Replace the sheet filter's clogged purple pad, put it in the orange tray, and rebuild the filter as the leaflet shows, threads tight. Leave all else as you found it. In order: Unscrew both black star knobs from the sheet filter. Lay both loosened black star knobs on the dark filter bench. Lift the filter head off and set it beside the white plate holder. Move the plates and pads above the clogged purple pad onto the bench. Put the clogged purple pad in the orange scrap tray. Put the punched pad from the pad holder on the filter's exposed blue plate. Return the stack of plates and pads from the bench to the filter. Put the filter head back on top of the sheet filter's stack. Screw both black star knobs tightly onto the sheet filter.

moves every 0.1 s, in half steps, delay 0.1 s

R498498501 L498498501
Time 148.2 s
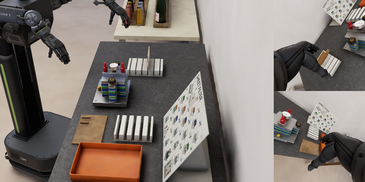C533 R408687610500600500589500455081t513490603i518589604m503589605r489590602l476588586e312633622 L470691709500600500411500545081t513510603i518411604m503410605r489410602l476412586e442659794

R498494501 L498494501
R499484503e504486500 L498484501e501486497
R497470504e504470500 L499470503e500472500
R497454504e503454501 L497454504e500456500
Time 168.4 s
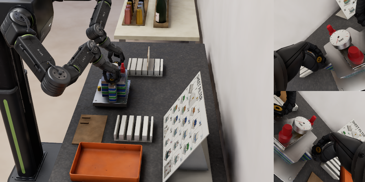C533 R464726625500600500600500505030t512518605i520560606m506561605r492534555l482533550e415680552 L467727666500600500400500498024t512479604i521445605m506441605r491464547l481465543e449655737

Rt502521494i499490497m499487496r500500497l500500498
Rt503523492i499487497m499485496 Lt501469488i497515495
R499500503500482500500t503524492i499486497l501500498
R497500504500446500500m500487496r500500498l501501498
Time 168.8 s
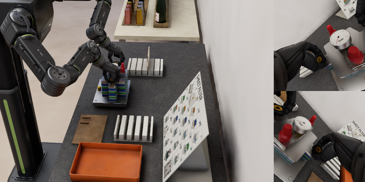C533 R464727625500600500600500506026t512521604i520559605m504558605r492534553l482533548e415681552 L467727666500600500400500498024t512479604i521445605m506441605r491464547l481465543e449655737

R497500504500412500500r500500498e484448456
R497500504500392500500t503526491i498487496r500500498l500500498
R495500503500384500500t503529489i498485495m500486495r500500498l500500498
R495500503501382502500t504532487i498483495m500484494r500500498
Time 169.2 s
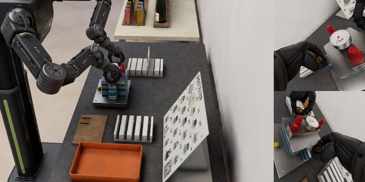C533 R464727625500600499585501552025t512521604i520559605m504558605r492534551l482533546e413674546 L467727666500600500400500498024t512479604i521445605m506441605r491464547l481465543e449655737

R496500502503382501500t505533486i498482494m500483493r500501498l500500498
R496500502503382501500t505532486i497481494r500501498l500501498
R496500502502382499500
R496498505502382499500
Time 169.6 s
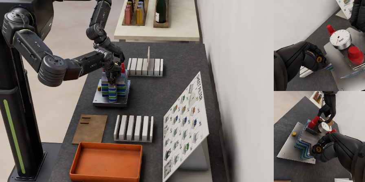C533 R464727625500600499533501595024t511522604i520560605m504558605r492534548l482534543e415664544 L468727666500600500400500498024t512479604i521445605m506441605r491464547l481465543e449655737

R496498505503382501500
R495500503501380502500r500501499l500501500 Lt502469487
R493500504501396502500
R493498504501432502500
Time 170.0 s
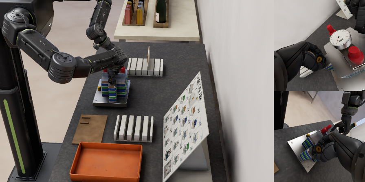C533 R464727625501600500466500594024t511522604i520560605m503558605r492535547l482535543e423666552 L468727666500600500400500498024t513479604i521445605m506441605r491464547l481465543e449655737

hold
hold
hold
hold
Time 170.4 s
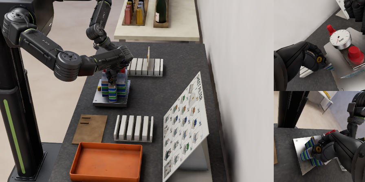C533 R464727625500600501447499585024t511522604i520559605m503557605r492535547l482535543e427667557 L468727666500600500400500498024t513479604i521445605m506442605r491464547l481465543e449655737

R494500501498504501500t504526490i498484495m501486495r500501500e503494501 L496498506500504500500t501475491i497512496m499516493e501490502
R494500501498508501500t501510498i499494499m501495499 L496498506500508500500t500490498i499505499m500506498e501484502
R494500501498510501500t500499500i500501500m500501500r500499500 L496498506502510499500t500501500i500499500m500499500e502482504
R494500501498516501500t500499500m500501500r500499500 L496498506502514499500i500499500m500499500
R496500500498546501500t501499500i500502500m500502500 L498498505503530501500t499502500i500499500m500499500
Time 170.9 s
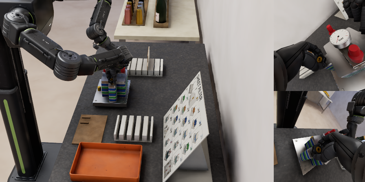C533 R464726625500600500450500587026t510520604i519560605m503558606r492536547l482535543e427666556 L467727666500600499400500502026t514480604i521443605m506440605r491464547l481465543e449653737

R496500500500582500500t501499500i500503500m500502500 L499498503501546502500t499502500i500499500m500499500
R496500500500608500500t502495500i500505500m500505500r500500501l500500501e451486444 L499498503500560500500t499505500i499496500m500496500r500500501l500500501e483474538
R496498500500618500500t503489500i500511500m501510500r500500503l500498502 L497498504500564500500t499510500i500489500m500490500r500502503l501502502
R496496502502620499500t503484500i500517500m501514500r500499503l501497503 L497498504502566499500t499517499i499485500m500486500r500501502l501503503
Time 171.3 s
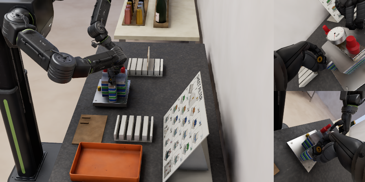C533 R464727625500600499478501597032t510518604i520563605m503561606r492535547l482535543e421665550 L467727667500600500402500519031t514483605i522441605m506438605r491464547l481465543e447650741

R495496503504620498500t501483500i500518500m501517500r500499506l500499503 L499500503502566499500t499517500i499483500m500483500r500501505l500501503
R496498505504620498500t500484500i500513500m501518500l500500503 L499500503500566500500t500516500i499483500m500483500l500500503
R495498503505614497500t500486498i500507499m501515499l500499502 L499500503497562499500t500513499i499488500m500486500r500500502l501500502e486484525
R493498499508584494500i500505499r500500502l501499502e482532500 L495500507495544496500i499493499r500500502l501501502e479506533
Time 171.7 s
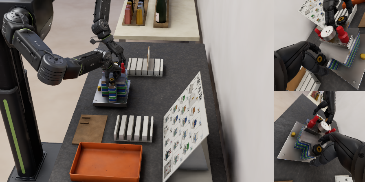C533 R464727625499600498552502585072t513498605i520584606m504581606r492534553l482533547e415664544 L467727667500600501419500558071t512503605i520420606m506419606r492465552l482467547e445645746

R488502495512548487500l501500502e467532488 L488504513491524491500i500496498l500500501e472530541
R481506489513518482500t500499500m500501500l500500501 L481508519486508487500i500497499l500500502
R476510483514504479500l500500501 L478508523483502484500r500500501
R476510483513500482500l500500501 L479510520484500486500
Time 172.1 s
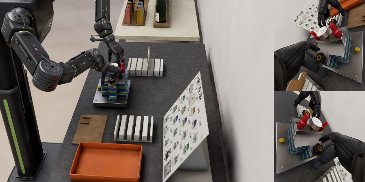C533 R462727624504600504580494560081t513489603i520588605m505589605r492534555l482533549e410669542 L466727668504600496432506573081t512511603i520414605m506411606r492465554l482467549e440648753

R474508489511500486500 L483508520487500488500
R459506503 L497506538492500493500r500501501
R440502515 L504502556
R431500506 L493500564
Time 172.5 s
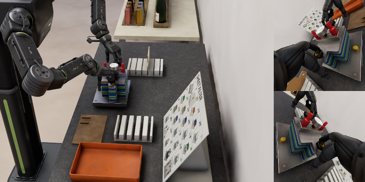C533 R458729623514599510579483559081t513489603i520589604m505589605r492534555l482533550e402672539 L464729672511599488433516572081t512511603i520410604m506411606r492466555l482467550e433654760

R437500483 L470500556
R464498451m501494501 L443498529i499508503
R494498431m499492502 L428498496500500500500i502510504
R530498431m497492502 L436498459i502509503e514522484
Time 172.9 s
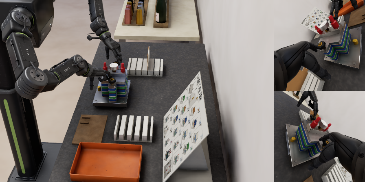C533 R449729622514598510578483560081t513489603i520589604m508595604r492534555l482533550e395672535 L462729681512598487432517572081t512511603i516406602m506411606r492466555l482467550e425654768

R558498443m495494502 L459500433i504503501e542520463
R570500478m495500500 L500502430i502499500
R564502519m496503500 L533504447i502496499m501494498
R535500554500502500500i500509497m498503499 L558502482m500492498
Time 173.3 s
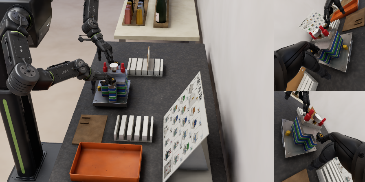C533 R454729612514598511578482560081t513489603i520581607m506585606r492534555l482533550e393667533 L453728673512598487433518572081t512511603i519414605m506416607r492466555l482467550e429657764

R498500575i502514496m499504499 L567498517m498493498
R459496573i504514495m501503499e520532521 L552496550m498495499
R427496564i510512496m502501500e501526511 L526494568m498499500
R422498522i511502500m502498501e478504491 L487496567m500502500
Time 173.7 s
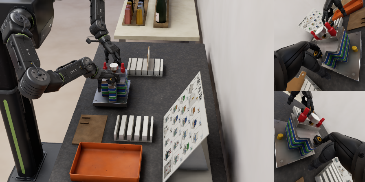C533 R459729620514598511580482558081t513489603i512594602m503592605r492534555l482533550e399672537 L464729672511599488433517572081t512511603i521410604m505408604r492466555l482467550e432655762

R439498477i505498501m501496501 L459498548m500503501
R479498441i500497501m501494501 L440500510i500509504
R514498426i498495502m500493501 L434500476i502509504
R546500436m498494501 L448500446i504506502e527522473
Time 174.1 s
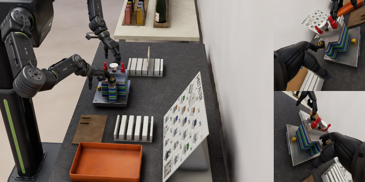C533 R448728621514598510578482559081t513489603i522593603m508593604r492534555l482533550e394671535 L460728682512598487432518571081t512511603i516409603m505410605r492466555l482467550e424654769

R568500456m494498501 L473500430i504500500e549520455
R568502497m495503500 L510500436i501497499e554508452
R553500533i499506498m497504500 L543504456m502491499e547496460
R520498562i500513496m499503499 L564502494i500497499m500490498
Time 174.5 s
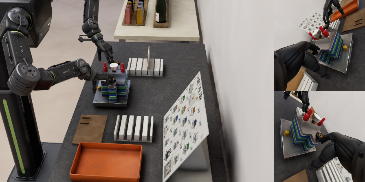C533 R455728613514598511578482560080t513489603i520579607m505586606r492534555l482533550e394667533 L453728673512598487433518572081t512511603i520414605m506418606r492466555l482467550e429657764

R486498577i502516495m501503499 L566502529m499491498
R449496571i506516495 L544498559m498495499
R422494554i511511497m502498501 L510496571m499500500
R428496501i508500500 L473494561m499503501
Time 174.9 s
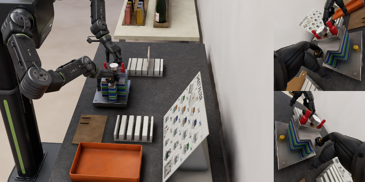C533 R457729621514598511580482558081t513489603i515596601m504592604r492534555l482533550e400672538 L465729673511599488433517572081t513511603i521409603m506407604r492466555l482467550e431654763

R452498459i502496502m501494501 L448496534i499508503
R494500431i499494503m501493502 L436498494i501509504
R529502425i498494503m499493502 L438500462i502507503m500501500
R558502443m497494501 L459500438i504503501e538522465
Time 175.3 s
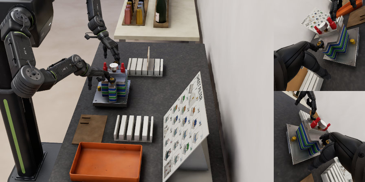C533 R448728620514598511578482560081t513489603i521593603m509592604r492534555l482533550e393670534 L458728682512598487432518571081t512511603i516412604m505410605r492466555l482467550e424654769

R571500472m494500500e530486507 L489500431i502499500e554516452
R564502515m496502499e551506521 L525502444i501497499m502494499e554504452
R543500548i499509497m498503499 L554502470m502491499
R506500569i501514496m500504500 L566500507m499490498
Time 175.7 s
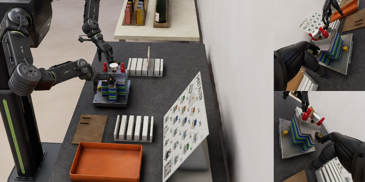C533 R455728613514598511578482560081t513489603i520579607m505586606r492534555l482533550e395667534 L453728673512598487433518572081t512511603i520413605m506418606r492466555l482467550e430657763

R468498577i504515495m501503500 L559498541m498493499
R434496565i509514495 L530496563
R415496541i513508498m502496501 L497496573m499502500
R434496489i508497502m502496501 L460496554
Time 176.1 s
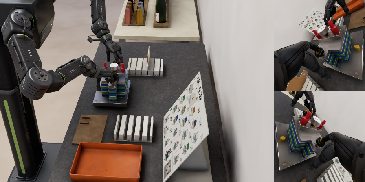C533 R457728622514598511580482558081t513489603i515598600m503594605r492534555l482533550e400672538 L465728674511599488433517572081t513511603i521408603m506407605r492466555l482467550e430654764

R465498446i501496502m501493501 L438496520i500508503
R507500427i498494502m501492501 L435498479i501508503m500501501e495512503
R541500427i498495502m499492501 L442500449i502505502m500501501
R564500454m496496501 L473500433i503500500
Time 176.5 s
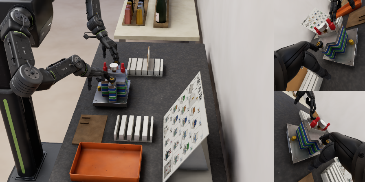C533 R448728619514598511578482560081t513489603i521592603m510590605r492534555l482533550e392669534 L457727682512598487432518571081t512511603i518413605m505409605r492466555l482467550e423654769

R570500491m497500500 L502500434i501498499
R552500532i499504499m498502500 L538502456m502492498
R528500560i501509497m499503500e552528532 L562502484m500489498
R488498573i503509497m500503500e540530529 L566500523m499490498
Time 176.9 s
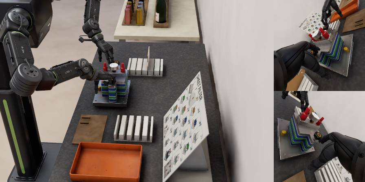C533 R458728613514598511579482559081t513489603i517583606m505586605r492534555l482533550e395668534 L455727671512598487433517572081t513511603i520415606m507416606r492466555l482467550e431657763

R454496573 L551498552m498494499
R428498553i509505499 L517498568i500496499m498500500
R421500518i511497502m502499500 L486498570i497499500m499503501
R451498469i504496502m501494501 L453500544i497505502m499504501
